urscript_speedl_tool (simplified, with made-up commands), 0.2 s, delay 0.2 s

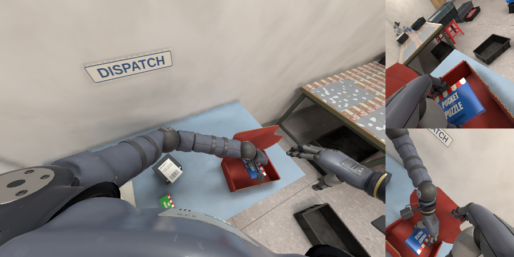R 357 416 131, -7 98 20, -40 -21 89, 96, tips 15 -12 123, 21 106 124, 4 107 125, -12 107 122, -28 104 102. L 314 657 225, 0 100 0, -98 0 -21, 74, tips 15 -6 125, 20 -95 125, 4 -95 125, -12 -95 122, -28 -91 109. Base. Camera 1566, 0 82 57, 100 0 0

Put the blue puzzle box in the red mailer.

right: speedl(in_tool([0.000, 0.000, 0.000, 0.00, 0.00, 0.00]), a=5)
right: rq_move(0)
right: set_thumb([0.000, 0.000, 0.000])
right: set_index([0.000, 0.000, 0.000])
right: set_middle([0.000, 0.000, 0.000])
right: set_ring([0.000, 0.000, 0.000])
right: set_little([0.000, 0.000, 0.000])
left: speedl(in_tool([0.001, -0.006, 0.139, 0.00, 0.00, 0.00]), a=5)
left: rq_move(98)
left: set_thumb([0.000, 0.000, 0.000])
left: set_index([0.000, 0.000, 0.000])
left: set_middle([0.000, 0.000, 0.000])
left: set_ring([0.000, 0.000, 0.000])
left: set_little([0.000, 0.000, 0.000])
set_base([0.000, 0.000, 0.00])
